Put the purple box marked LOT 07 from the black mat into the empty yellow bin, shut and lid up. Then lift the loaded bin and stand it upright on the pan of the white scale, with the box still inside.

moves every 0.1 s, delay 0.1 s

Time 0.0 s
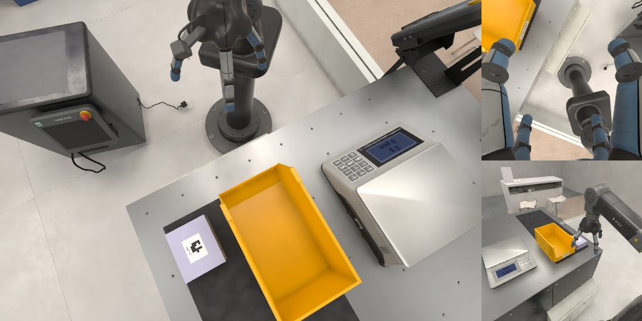C576 R488597317493599488476510597150t500414647i586500647m500586647r414500647e459572401

hold
R497501495498500500500
R492502486496499501500
R485505474492498502500
R479507462488497504500
R474510452485496505500
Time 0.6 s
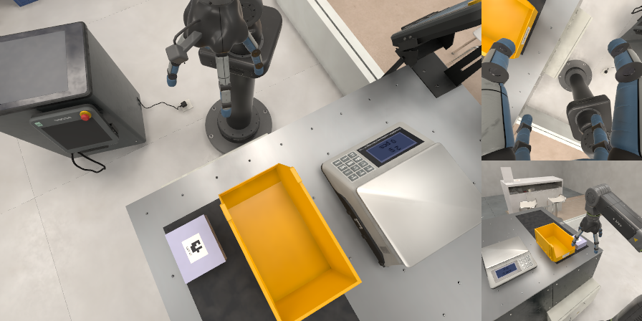C576 R486598313492598484475514596150t500414647i586500647m500586647r414500647e459572401

R470511445484496505500
R469512441484496505500
R469514440485496506500
R470516439487496506500
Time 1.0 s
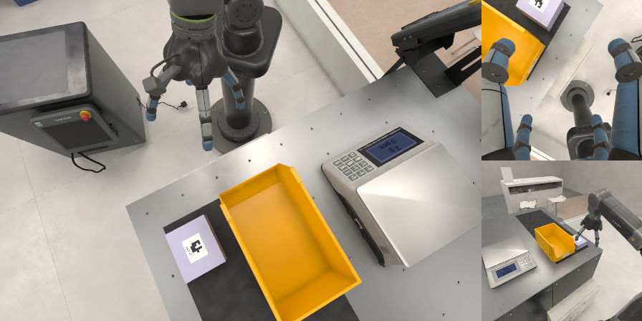C576 R477601295488594467470528591150t500414647i586500647m500586647r414500647e456575397

R471518439489496505500
R473521438493495504500
R476524439495495504500
R480529439498496503500
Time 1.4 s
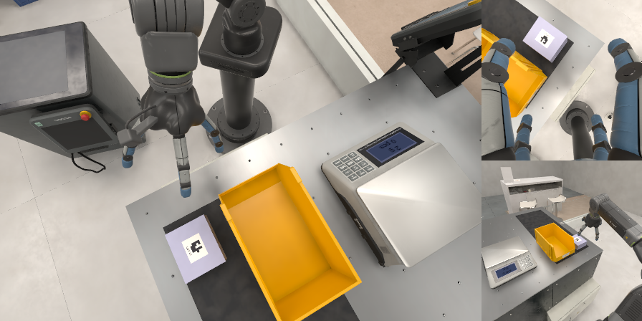C576 R467607274485588455464537585150t500414647i586500647m500586647r414500647e454580386

R484534440500496502500
R490540442501496502500
R496545446502496501500
R503550451503496501500
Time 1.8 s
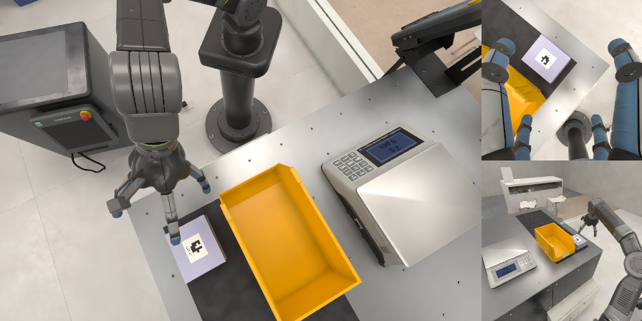C576 R461618253485587454458537583150t500414647i586500647m500586647r414500647e456590368

R509555456504496501500
R515555463504496501500
R517553470504496501500
R516544477503496501500
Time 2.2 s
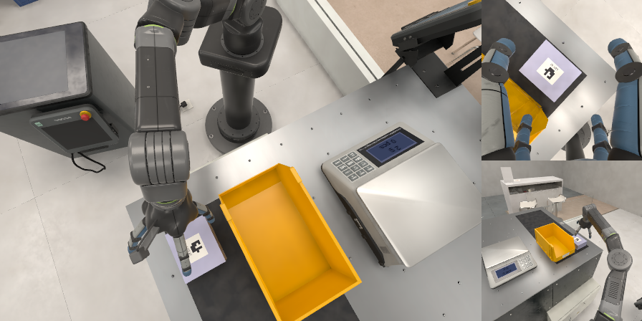C576 R463635238486589457454533583150t500414647i586500647m500586647r414500647e462602353

R513534483502497500500
R509522490501498500500
hold
hold
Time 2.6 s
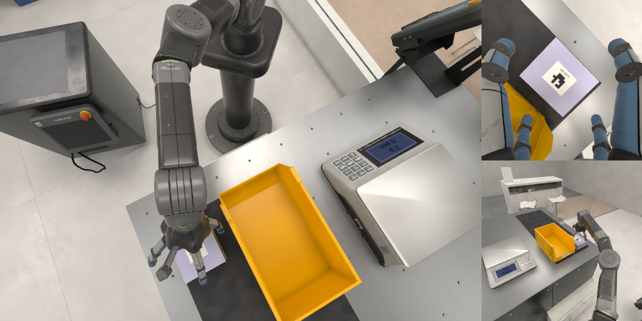C576 R468648231488591460451530582150t500414647i586500647m500586647r414500647e467610346

hold
R500501499
R500509497502500500500
R500518495504500499500
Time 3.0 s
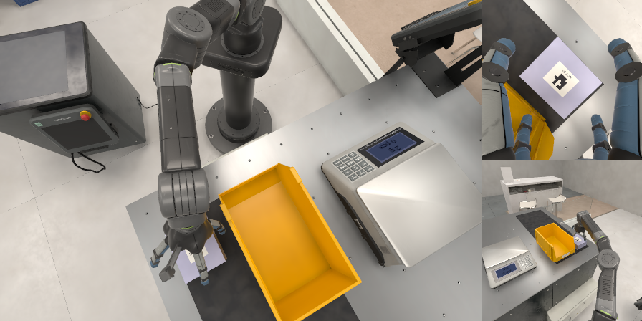C576 R468649231488591460451530582150t500414647i586500647m500586647r414500647e467610345

R500528494506500499500
R500533493506500499500
R500533494506500499500
R499530496505500499500t500503500i497500500m500497500r503500500
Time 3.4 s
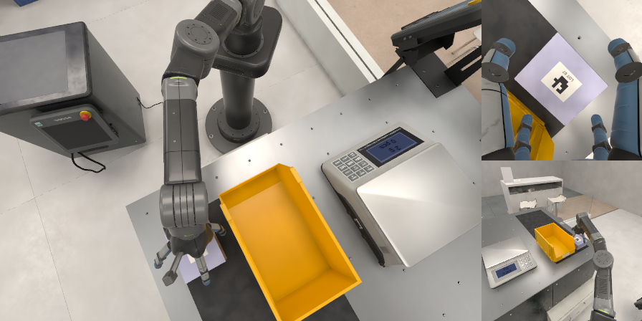C576 R468657229489593465451526583150t500414647i586500647m500586647r414500647e472616341

R499528498t500505500i495500500m500495500r505500500
R499527499503500500500
R500525500503500500500t500504500i496500500m500496500r504500500
R501522500t500503500i496500500m500496500r504500500
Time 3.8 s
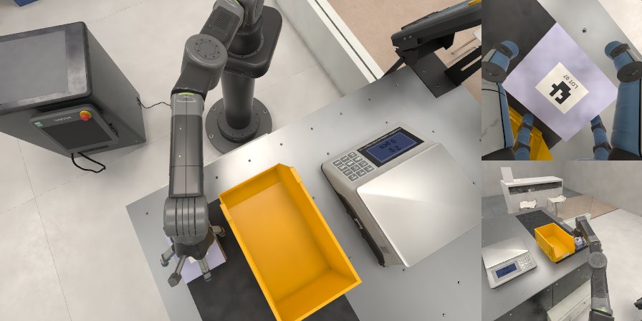C576 R468667228489595469451522584146t500419647i581500647m500581647r419500647e475622338

R500514500t500503500i496500500m500496500r504500500
Rt500501500i496500500m500496500r504500500
Rt500498500i496500500m500501500r504500500
Ri496500499r504500499
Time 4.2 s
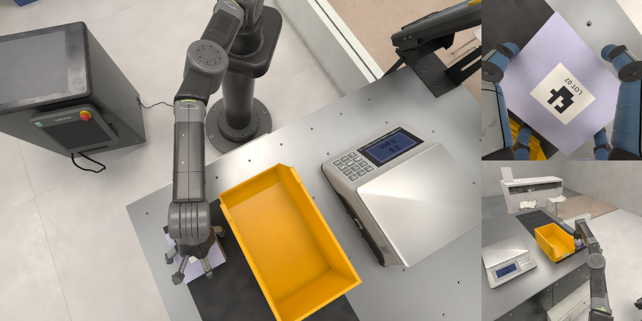C576 R468673228490595471451520585142t500420646i576500647m500578647r424500647e476625337

Ri496500499r504500499
Ri496500499r504500499
Ri495500500r505500500
Ri499500500r506500500
Rr506500500
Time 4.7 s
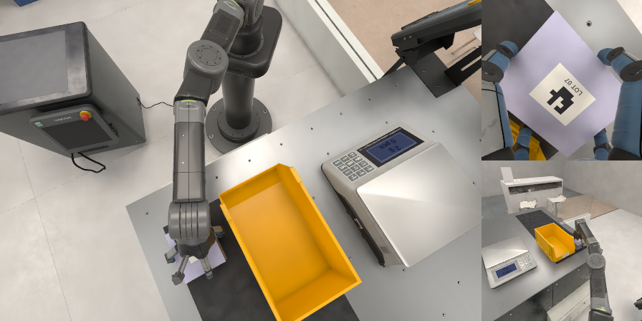C576 R468673228490595471451520585145t500418646i570500646m500579647r431500646e476625337

Rr501500500
Rt500510501i488500501m500490502r510500501
Rt500517502i478500501m500480503r519500500
Rt500521503i471500500m500473503r527500499
Rm500473503r527500499
R500499500
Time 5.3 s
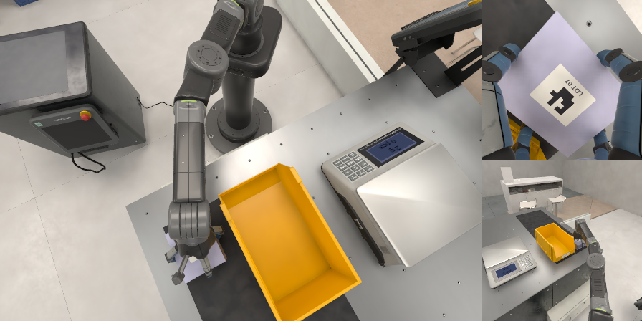C576 R468673228490595472451520585139t500422647i568501646m500577647r435500646e476625337

R500492501m500473503
R500482501499500500500e499488503
R500471502497500500500
R500463502496499500500
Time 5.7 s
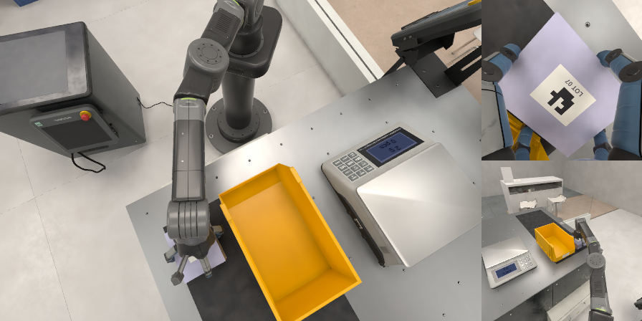C576 R468670229490595471451520585139t500422647i568501646m500578647r435501646e476624337

R500452503494498501500
R501444504492497501500
R500438505491497502500
R501435505491497501500
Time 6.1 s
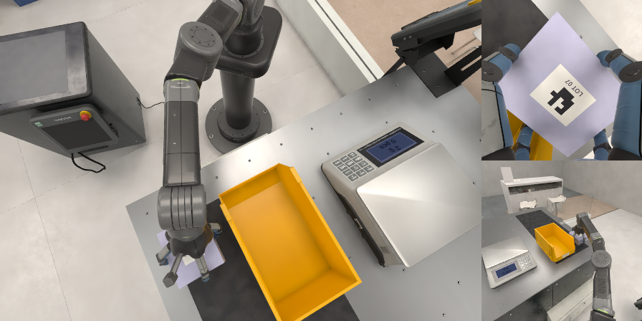C576 R468654229489593464449526582139t500422647i568501646m500578647r435501646e473616341

R503434506492497501500e500470514
R505435507492497501500
R515440511494496501500
R525448515497495501500
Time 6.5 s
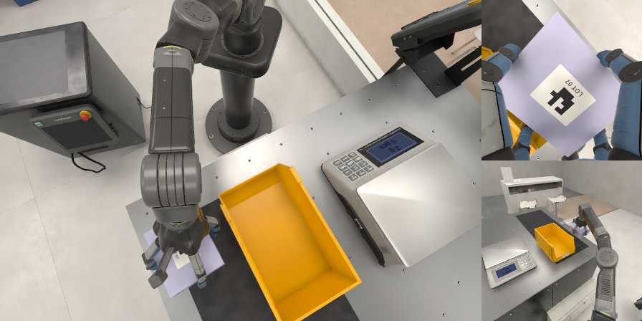C576 R469631231490588454446533577139t500422647i568501646m500578647r435501646e471605346

R540463520501495500500
R550479523505495499500
R557495525508495498500
R558504525509495498500e510490503
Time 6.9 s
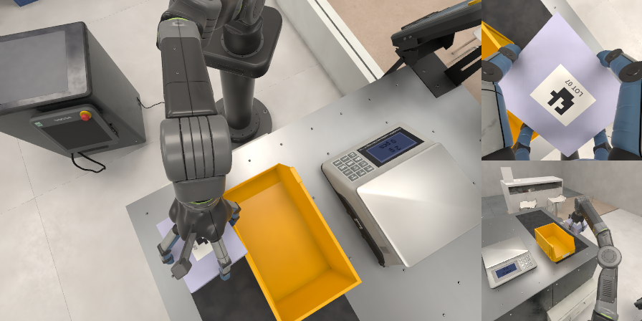C576 R483619238493589455441532574139t500422647i568501646m500578647r435501646e473598350

R559510525510495498500e512493501
R558511525510495498500e515495498
R554511523510496498500
R548509521509497498500
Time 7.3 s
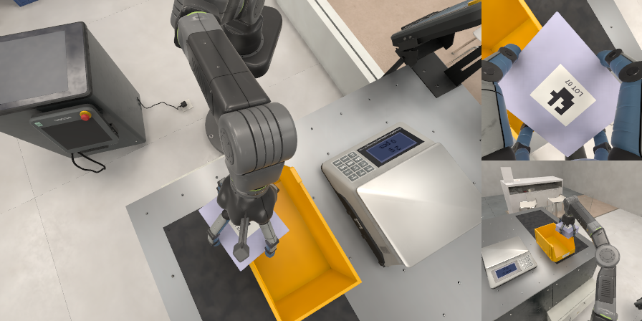C576 R503623247497594465438525574139t500422647i568501646m500578647r435501646e477595350

R538507516507497498500
R527505512505498499500
R515503507503499499500
hold
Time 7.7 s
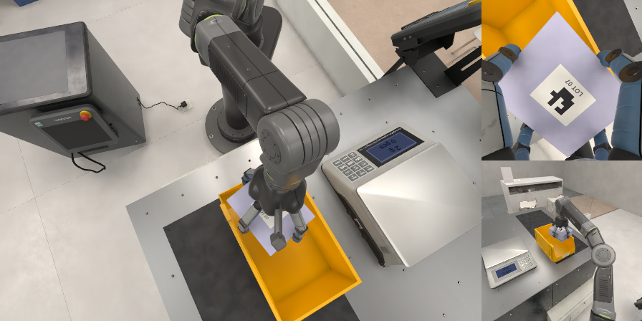C576 R515625253499596473436520574139t500422647i568501646m500578647r435501646e481595349

R502500501
hold
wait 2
R501509498
R503519496500499501500
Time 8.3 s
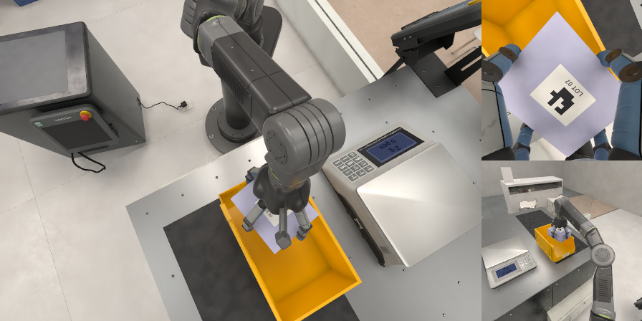C576 R517625253500596473436520574139t500422647i568501646m500578647r435501646e481596349

R505534492499499502500
R506544490
R507554488499500502500e493514493
R508560488499500502500e495516492
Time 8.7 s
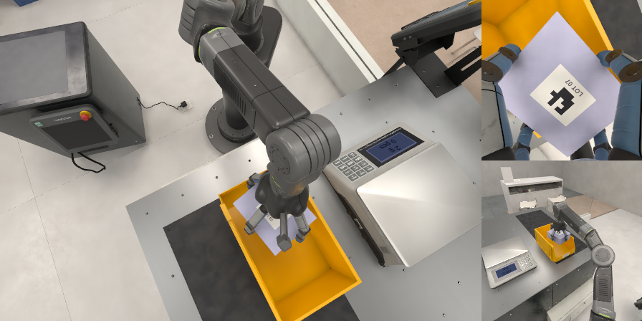C576 R518635251498596473435520573139t500422647i568501646m500578647r435501646e479599347

R507562489e495518491
R506561491e494520491
R505553493
R503544495m499472503r527501499
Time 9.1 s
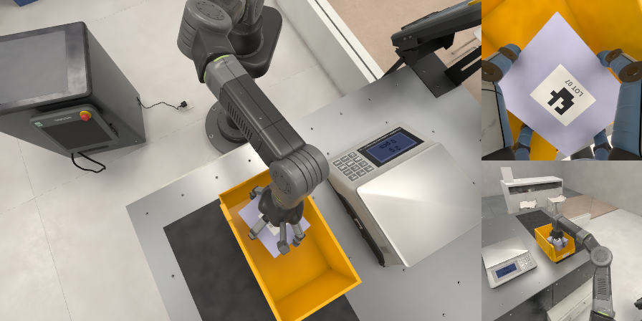C576 R520656247496596472435519573139t500422647i568501646m500578647r435501646e478605344

R502532497
R501523498
R500516499
R500513499t499514502i480500500m500479503r520500500
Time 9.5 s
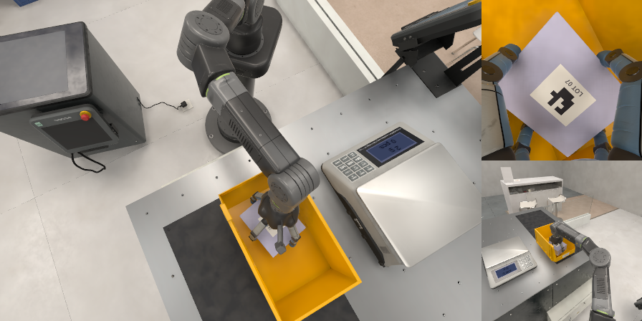C576 R521669246496596472434519573139t500422647i568501646m500578647r435501646e477610342

R500510500t500505501i493500501m500493502r507500501
Rt500499500i501500500m500501500r499500500
Rt500498500m500501500r499500500
Rt500498500i502500500m500501500r498500500
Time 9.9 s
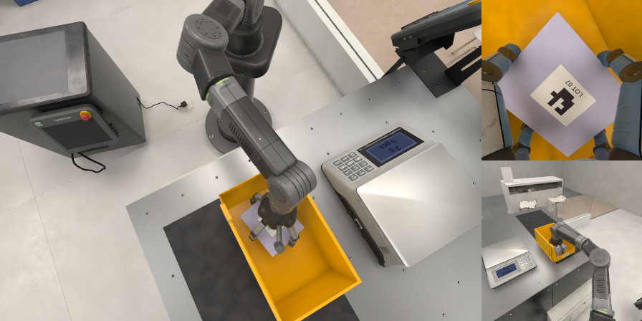C576 R521672245497596472434519573142t500421646i569501646m500579647r433501647e476611341

Rt500498500i502500500m500502500r498500500
Rt500496500i507499500m500505500r493500500
Rt500494500i512499500m500505500r485499500
Rt500498500
Rt500501500
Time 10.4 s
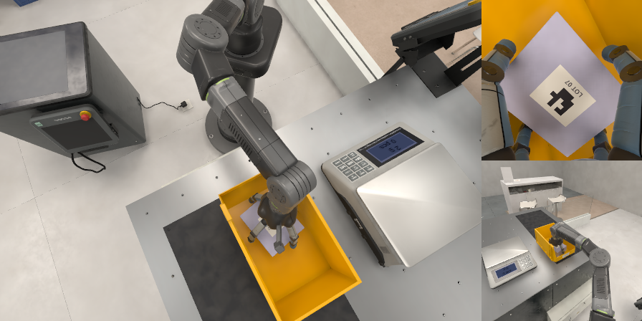C576 R521673246497596472434519573150t500414646i579501646m500585646r422501647e476611341

R500499500m500499500
R500491501m500498500
R499481501t500505500i496500500m500497500r503500500
R498466503499499500500t500511500i491500500m500493500r509500500
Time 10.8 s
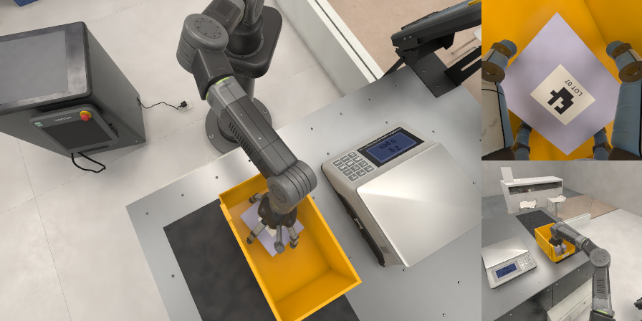C576 R521671246497596472434519573150t500416646i583500646m500584647r417500646e476611342

R496457507497497500500t500512500i487500500m500488500r512500500
R490456518493494499500t500509500i488500500m500489500r512500500e475470526
R483462530489490497500t500506500i488500500m500489500r512500500e456465541
R478470539486488497500t500505500i488500500m500489500r512500500e443466554
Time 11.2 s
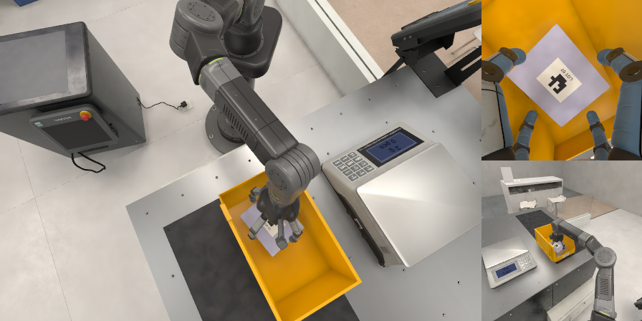C576 R519657249498594467431523569126t500430646i569500646m500572647r430500647e473605345

R477476543484486496500t500505500i488500500m500489500r512500500e441473561
R478483542484485496500t500506500i488500500m500489500r512500500
R479490539484485496500t500507500i488500500m500489500r512500500
R482500533483485496500t500508500i489500500m500489500r512500500
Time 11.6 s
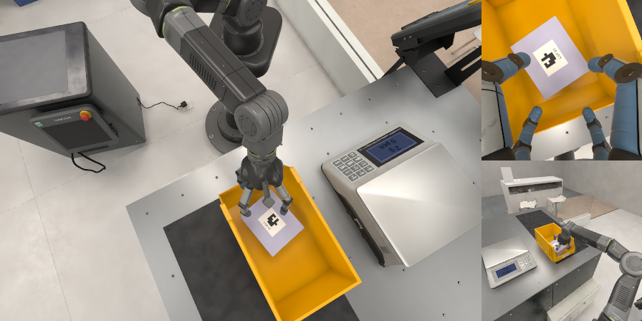C576 R512649262509586450423538551106t500437647i555500646m500559647r444500647e454595365

R484508529483485495500t500509500i495500500m500489500r505500500
R486516524483485495500t500509500i496500500m500495500r505500500
R489521521483485496500t500509500m500495500r502500500
R491523517484485496500t500501500i497500500r504500500
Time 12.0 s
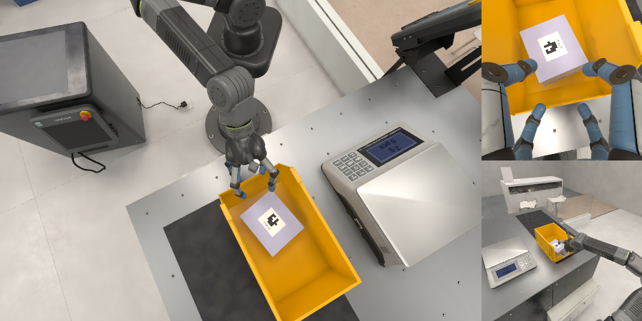C576 R506652272523574437418550528085t500447647i547500646m500549647r452500647e438597383

R492522515486487497500t500505499i490500498m500488498r511500498
R493518512488489497500t500504500i500499500m500499500r501500500
R495514509491492498500t500506500i495500499m500494499r505500499
R497509506495495498500t500502501i505500501m500504501r495500501
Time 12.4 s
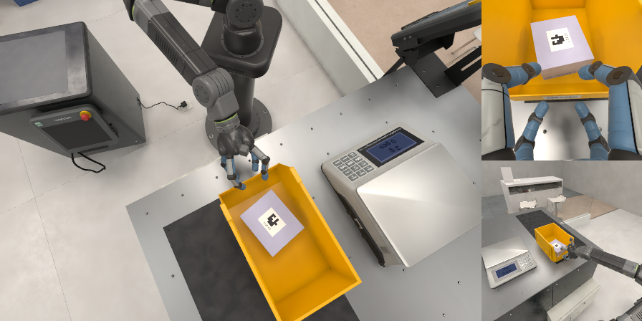C576 R504658276536562430417556507073t500453646i542500646m500542646r458500646e429606393

hold
hold
R500501500500500500500
hold
R500500500
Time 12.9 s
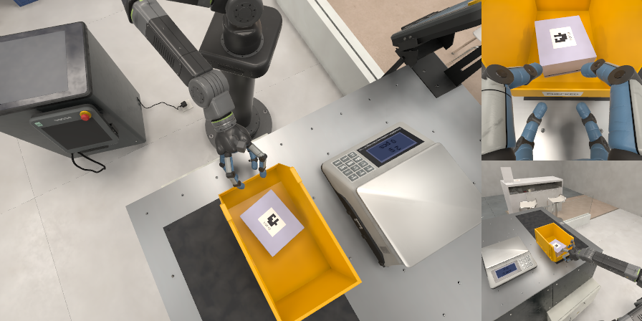C576 R504660277539559429418557503075t500454647i546500647m500545647r455500647e426610395

R500503499t500505500i496500500m500495500r505500500
R501510498t500506500i495500500
R502519496t500506500m500494500r505500500
R503525495i495500500r504500500
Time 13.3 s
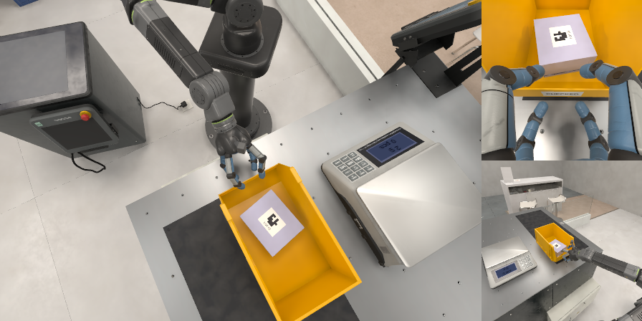C576 R504662277539559429418557503067t500459647i543500647m500542647r458500647e427610395

R504526493t500505499i494500499m500493499r507500499e503503487
R504522492t500501500i497500500m500499500r502500500e505498486
R505515491t500505500i497500500m500496500r504500500e506496486
R505510490t500505500i496500500m500495500r504500500e505499486
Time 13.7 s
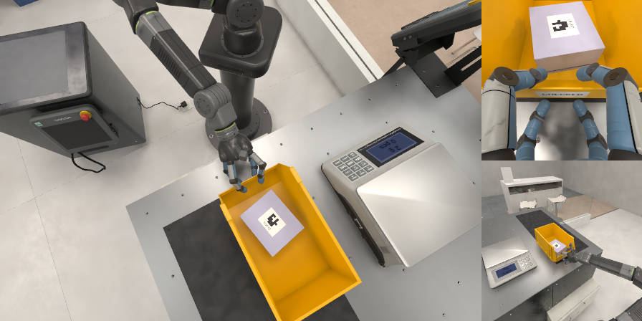C576 R505670275539559429418557503058t500462647i538500646m500537647r463500646e427611391

R505507491t500506500r505500500
R503504494t500506500i496500500m500494500r505500500
Rt500505500i496500500m501500500r505500500
Rt500505500i496500500r500499500
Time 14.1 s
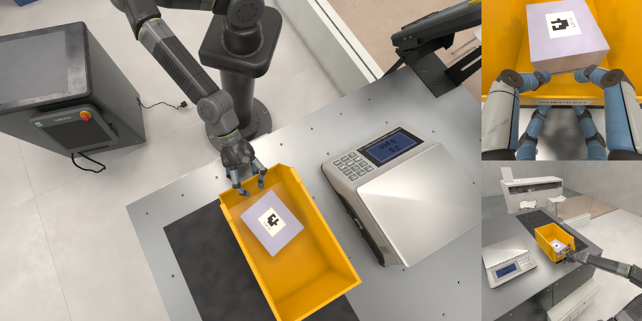C576 R507672272539559429418557503046t500470647i534500646m499532647r467500647e429611387

Rt500505500i496500501
Rt500505500i496500501r499499500
Rt500505500i495500500
Rt500505500i494500500
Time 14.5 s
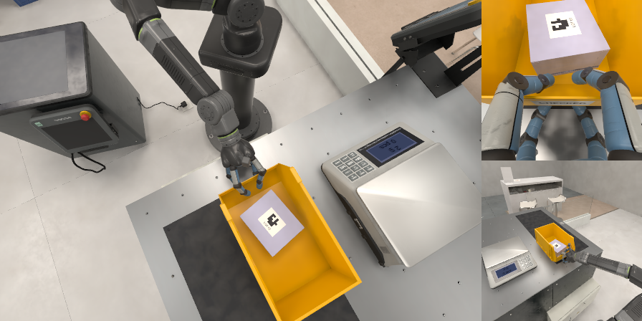C576 R507672272539559429418557503042t500476647i529500647m500534647r467500647e429611386

Rt500505500i494500500
Rt500505500i494500500
Rt500505500i494500500
Rt500501500i494500500
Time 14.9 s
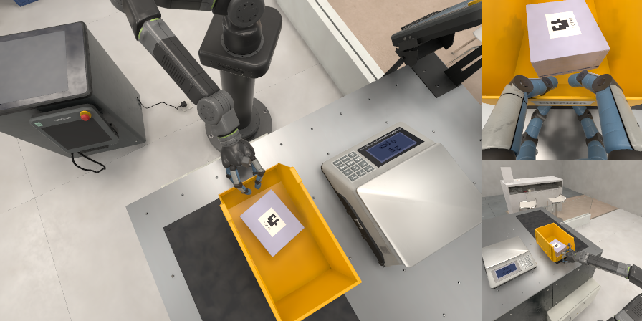C576 R507672272539559429418557503036t500482647i523500647m500534647r467500647e429611386

Rt500499500i494500500
Ri494500500
Ri494500500
Ri493500500
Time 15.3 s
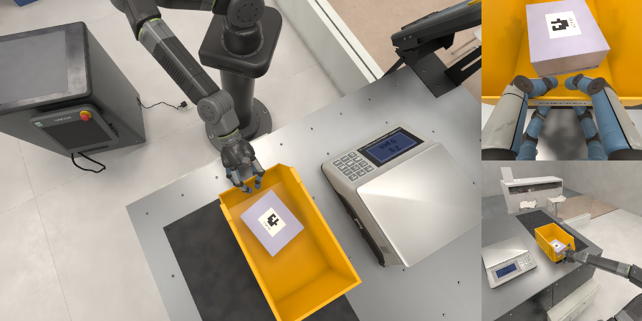C576 R507672272539559429418557503037t500481647i516500647m500534647r467500647e429611386

R500496500t500502500i498500499m500498500r502500500
R501488500t500510495i487500492m500486495r514500495
R504479501t500518490i476500484m501474489r526499489
R509472502t500519489i474500482m501469485r531498485
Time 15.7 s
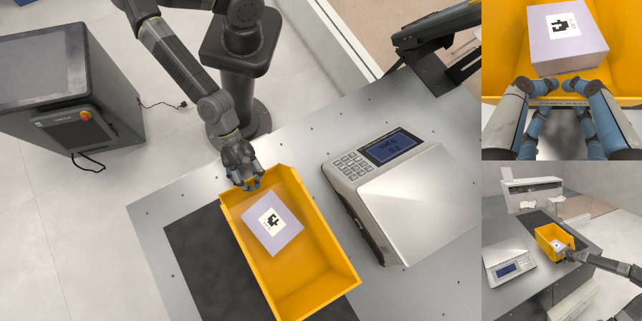C576 R507671272539559429418557503030t500486645i509499644m498532646r468502646e429610387

R518466504t500515491i478501485m504468484r532496484
R529460507i482501489m507469485r530494485
R538454510m509471486r529493485e513480498
R543452511i484499490m509473486r527492486
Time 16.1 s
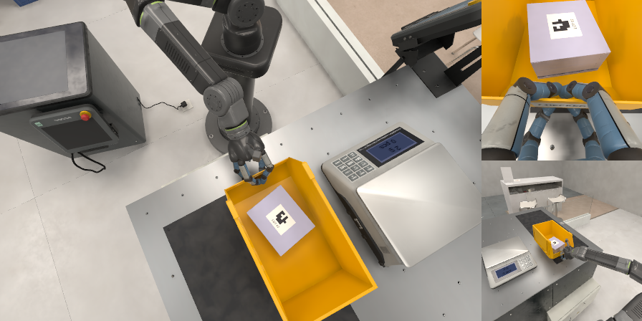C576 R514660274538561430417556504019t500491642i503501641m494526644r474505644e433603387

R547454512m509476487r525493487
R552459513m509477488r523495488
R557466514498500499500i485497490
R560474515m508479489e531476483
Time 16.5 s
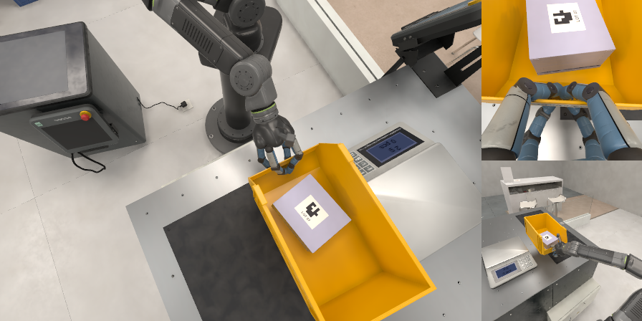C576 R530645278538561431417556504015t500492642i503502640m497523643r478502643e439594385

R563481515497500499500e534477481
R564487516t499511494i485496491m508479489e537478480
R565491516496500498500t499511494m509479489e541479480
R565495516
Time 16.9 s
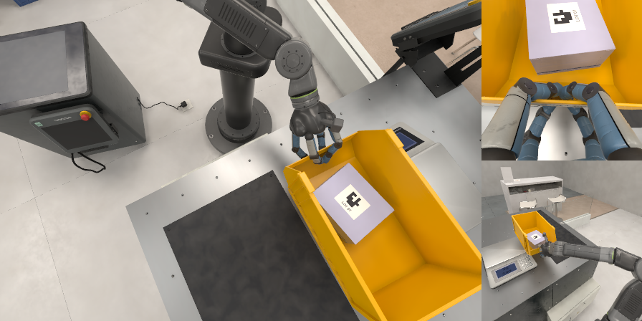C576 R552639284538562431417556505015t500492642i503502641m497523643r478502643e451586378

R565498516t499511493r521495489
R565500516497500499500i485495490m509479488
R565502517498500499500m509479488
R565503517t499512493
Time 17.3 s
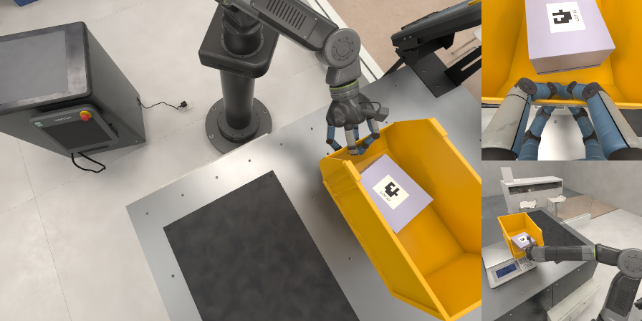C576 R574640289538561431417556504015t500492642i503502641m497523643r478502643e467580371

R562503516498500499500t499512493i485495491m510479489e550500478
R557503515t499512493e547503479
R548502512t499512492e540505483
R537501510497500499500t499512492m510479488e532504489
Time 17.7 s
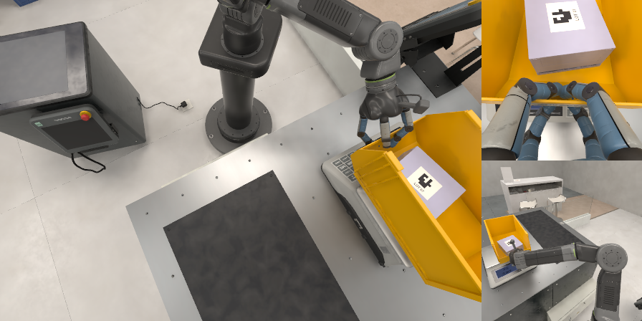C576 R595641295537562431417555505015t500491642i503501641m498523643r479502643e485579363

R524500506t499512492i485494491r520495489e521502494
Rt499512492m511479488e511501498
R504499501t499512492
Rt499512492
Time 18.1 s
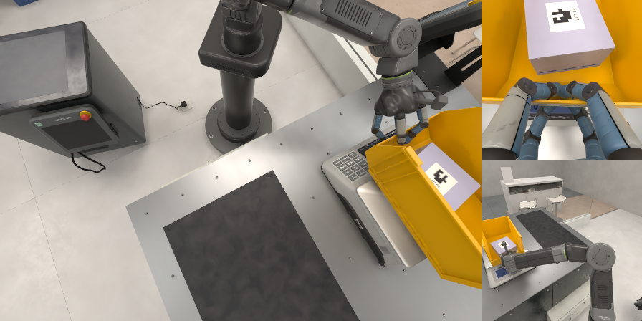C576 R603642297537562431417555505015t500491642i503501641m498523643r479502643e493581360

Rt499513492
Rt499513492
Rt499513492
Rt499513492i485493491
R500497500t499513492m511480489
hold
R500497499t499513491m512480488r519494489
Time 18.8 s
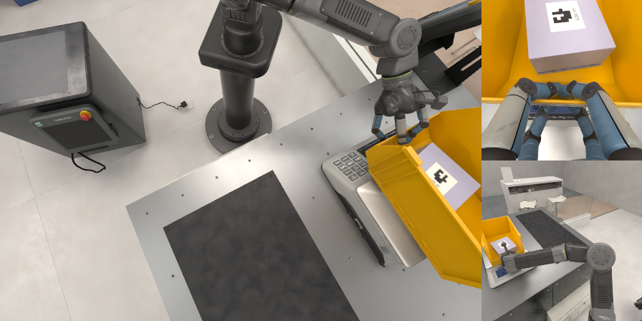C576 R603642297537562431417555505015t500491642i504501642m498523643r479502643e493581360

Rt499513491
Rt499514491
Rt499514491m512480489
Rt499514491
Rt499514491i485493490
R499503500499499501500t499514491
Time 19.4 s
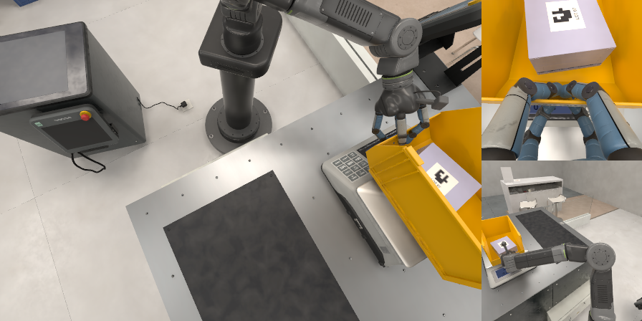C576 R604642297537562431417555505015t500491642i504501641m499523643r479502643e493581359

R500507500500498503500t499514491
R500511500500498503500t499514491i485492491
R500511500500498502500m512481489
R500510500
